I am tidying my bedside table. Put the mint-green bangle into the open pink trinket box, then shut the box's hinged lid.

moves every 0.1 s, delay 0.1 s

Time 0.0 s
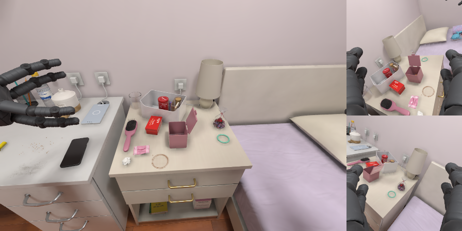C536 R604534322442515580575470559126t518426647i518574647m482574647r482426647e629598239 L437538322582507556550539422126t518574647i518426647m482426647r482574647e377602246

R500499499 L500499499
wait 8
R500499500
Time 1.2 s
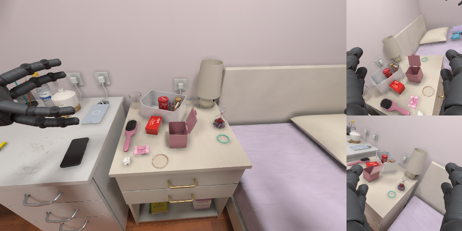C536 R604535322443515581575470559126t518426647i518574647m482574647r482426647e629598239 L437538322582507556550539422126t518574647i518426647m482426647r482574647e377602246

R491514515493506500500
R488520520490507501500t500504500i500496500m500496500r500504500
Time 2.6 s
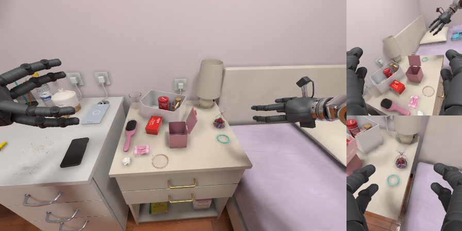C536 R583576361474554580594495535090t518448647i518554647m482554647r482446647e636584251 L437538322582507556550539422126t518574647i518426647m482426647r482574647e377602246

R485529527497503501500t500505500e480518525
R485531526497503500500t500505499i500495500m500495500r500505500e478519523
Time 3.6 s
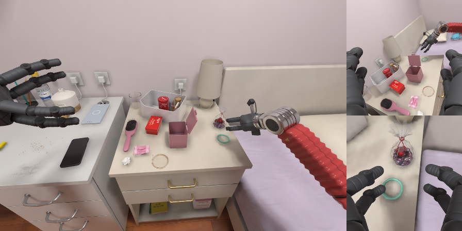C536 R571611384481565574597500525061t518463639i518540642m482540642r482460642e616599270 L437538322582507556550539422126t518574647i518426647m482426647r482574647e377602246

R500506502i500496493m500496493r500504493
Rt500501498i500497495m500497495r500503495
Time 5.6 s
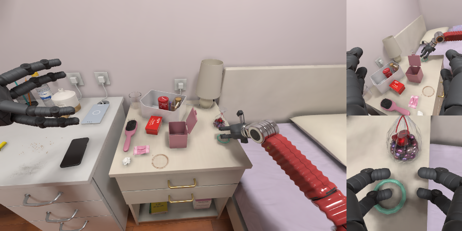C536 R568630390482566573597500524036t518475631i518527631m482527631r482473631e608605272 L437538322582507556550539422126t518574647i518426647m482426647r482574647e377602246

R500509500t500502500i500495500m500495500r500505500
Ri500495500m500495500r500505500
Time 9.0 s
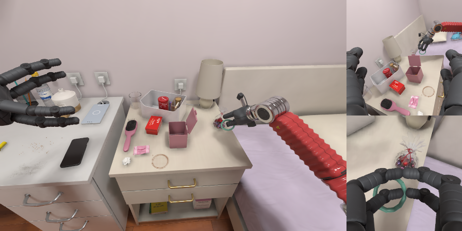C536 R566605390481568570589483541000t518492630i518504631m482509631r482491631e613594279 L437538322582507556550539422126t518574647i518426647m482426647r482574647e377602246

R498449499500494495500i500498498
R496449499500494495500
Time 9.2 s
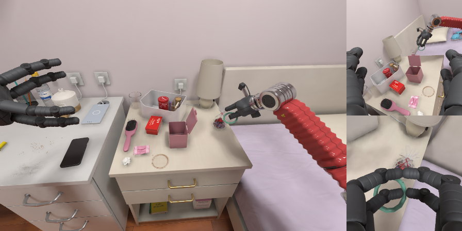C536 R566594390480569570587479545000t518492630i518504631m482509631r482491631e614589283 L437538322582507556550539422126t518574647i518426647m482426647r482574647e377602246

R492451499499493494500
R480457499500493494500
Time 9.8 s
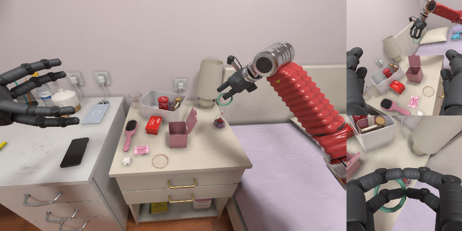C536 R550571389480572566575468558000t518492630i518505630m482509631r482491631e606575298 L437538322582507556550539422126t518574647i518426647m482426647r482574647e377602246

R450498499500495496500e470497518
R449498499500495496500e468496517
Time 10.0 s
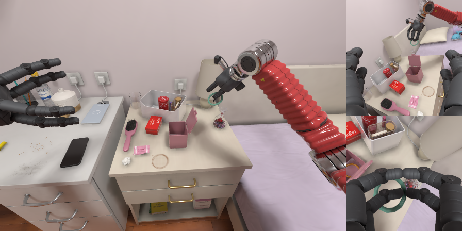C536 R539571389480573566572465561000t518492630i518505630m482509631r482491631e600575302 L437538322582507556550539422126t518574647i518426647m482426647r482574647e377602246

R451499499501495496500e468495516
R450499499501495495500e466494515
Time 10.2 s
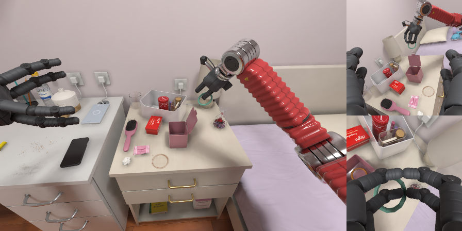C536 R527570389480573565568463563000t518492630i518505630m482509631r482491631e593574306 L437538322582507556550539422126t518574647i518426647m482426647r482574647e377602246

R452502499500495495500e466495513
R454509499500495496500e469499509
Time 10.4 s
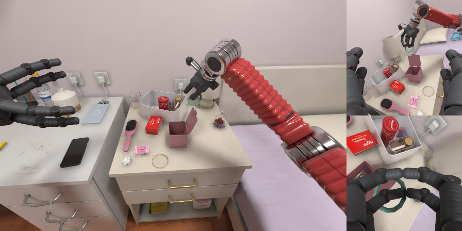C536 R516571389481574564564460565000t518492630i518505630m482509631r482491631e585572310 L437538322582507556550539422126t518574647i518426647m482426647r482574647e377602246

R459520499500496497500e473505504
R470532499500497498500e482514498
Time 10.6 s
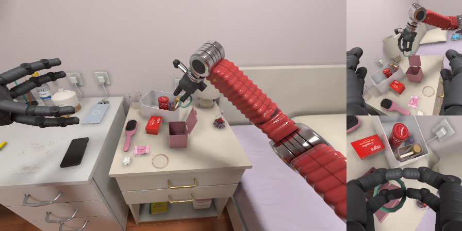C536 R507574389481575564560458568000t518492630i518505630m482509631r482491631e578572312 L437538322582507556550539422126t518574647i518426647m482426647r482574647e377602246

R481541499501498499500
R492541499
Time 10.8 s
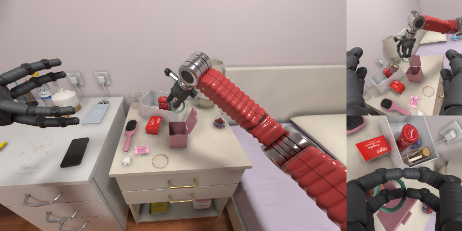C536 R501582389481575563559457569000t518492630i518505630m482509631r482491631e573574312 L437538322582507556550539422126t518574647i518426647m482426647r482574647e377602246

R498536498
R500526499500500500500
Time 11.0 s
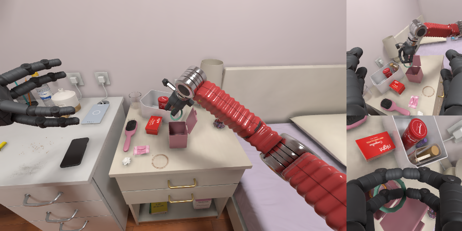C536 R499591389480575563558457569000t518492630i518505630m482509631r482491631e573579310 L437538322582507556550539422126t518574647i518426647m482426647r482574647e377602246

R501517499
R500507499
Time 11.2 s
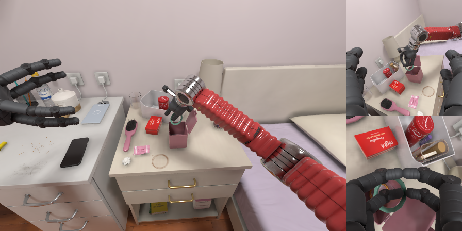C536 R499597389480575563558457569000t518492630i518505630m482509631r482491631e574582308 L437538322582507556550539422126t518574647i518426647m482426647r482574647e377602246

hold
hold
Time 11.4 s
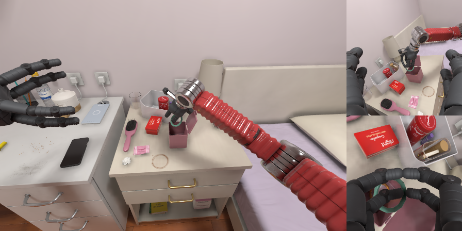C536 R499599389480575563558457569000t518492630i518505630m482509631r482491631e574583308 L437538322582507556550539422126t518574647i518426647m482426647r482574647e377602246

R501505498
R502512498t500501499
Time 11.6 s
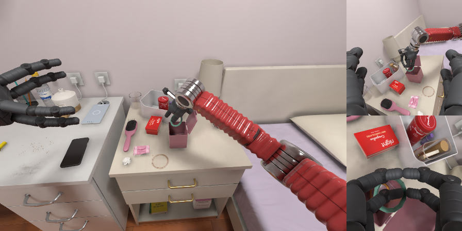C536 R499599389480575563558457569000t518492630i518505630m482509631r482491631e574583308 L437538322582507556550539422126t518574647i518426647m482426647r482574647e377602246

R502519498e501512494
R501521497e501514493
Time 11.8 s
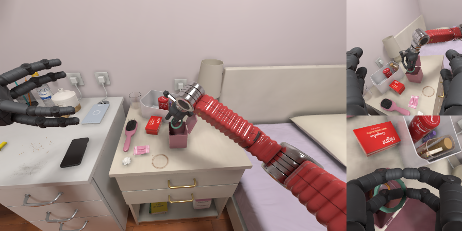C536 R500602388480575563558457569000t518492630i518505630m482509631r482491631e575584307 L437538322582507556550539422126t518574647i518426647m482426647r482574647e377602246

R501522497e501512493
R501519499
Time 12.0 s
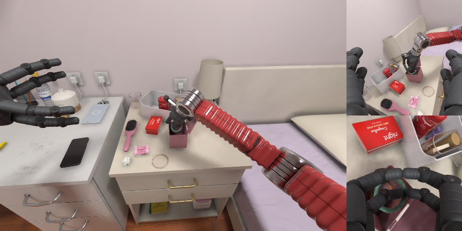C536 R500608388480575563558457569000t518492630i518505630m482509631r482491631e575587305 L437538322582507556550539422126t518574647i518426647m482426647r482574647e377602246

R500514499
R500510499
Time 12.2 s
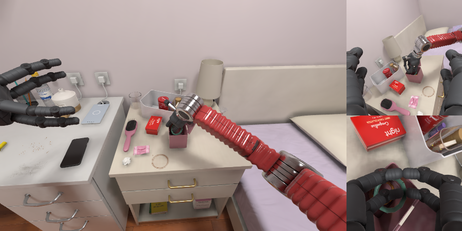C536 R500612388480575563558457569000t518492630i518505630m482509631r482491631e575589304 L437538322582507556550539422126t518574647i518426647m482426647r482574647e377602246

R500505499t500499500i500501499m500497498r500502498
Rt500495500i500507500m500502499r500498499
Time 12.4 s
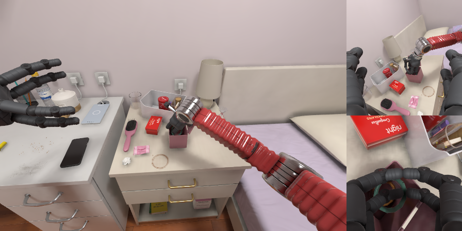C536 R500614388481575563558457569000t518492630i518505630m482509631r482491631e576590303 L437538322582507556550539422126t518574647i518426647m482426647r482574647e377602246

R500498499t500493500i500510500m500505499r500495499
Ri500509501r500495500
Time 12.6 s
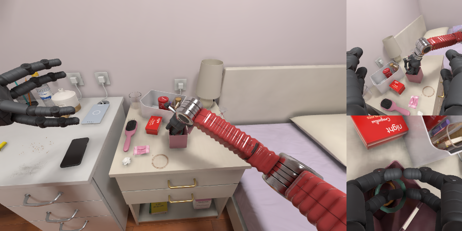C536 R500615388480575563558457569004t518489630i518508630m482510631r482490630e576591303 L437538322582507556550539422126t518574647i518426647m482426647r482574647e377602246

hold
hold
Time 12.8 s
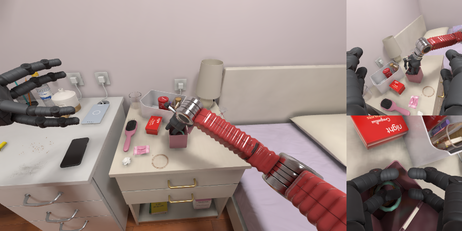C536 R500615388480575563558457569013t518485630i518514630m482513630r482486630e576591303 L437538322582507556550539422126t518574647i518426647m482426647r482574647e377602246

Rt500501500i500500501
hold
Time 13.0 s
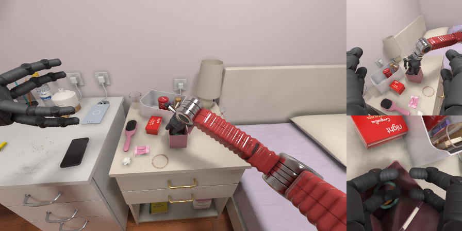C536 R500614388480575563558457569015t518484630i518515630m482514630r482486631e576591303 L437538322582507556550539422126t518574647i518426647m482426647r482574647e377602246

Ri500499500
hold
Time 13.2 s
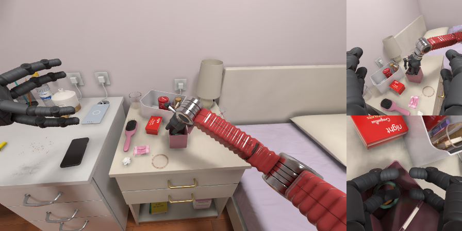C536 R500614388480575563558457569013t518485630i518515631m482514630r482486631e576591303 L437538322582507556550539422126t518574647i518426647m482426647r482574647e377602246

R500497499
R500489499
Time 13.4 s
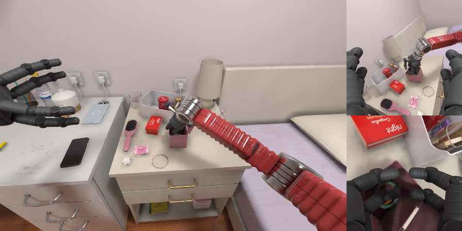C536 R500614388480575563558457569013t518485630i518514631m482514630r482486631e576591303 L437538322582507556550539422126t518574647i518426647m482426647r482574647e377602246

R501479499
R503468500499503501500
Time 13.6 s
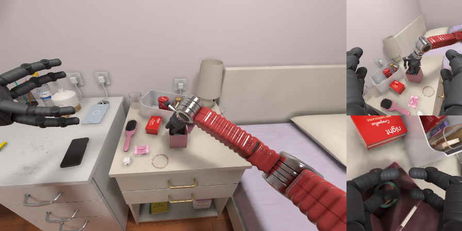C536 R500611388480575563558457569013t518486630i518514631m482514630r482486631e576590304 L437538322582507556550539422126t518574647i518426647m482426647r482574647e377602246

R507460500498506503500t500498501i500502500m500502500r500498500
R511455500497510505500t500497501i500503500m500503500r500497500e498486508
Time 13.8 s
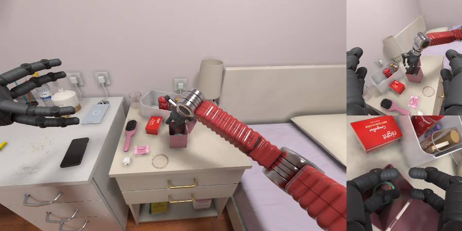C536 R501604388481575563561458567013t518485630i518514631m482514630r482485631e576587305 L437538322582507556550539422126t518574647i518426647m482426647r482574647e377602246

R517457499496513507500t500498500i500502500m500502500r500498500e498487507
R523465500496514507500t500496500i500504500m500504500r500496500e506486506
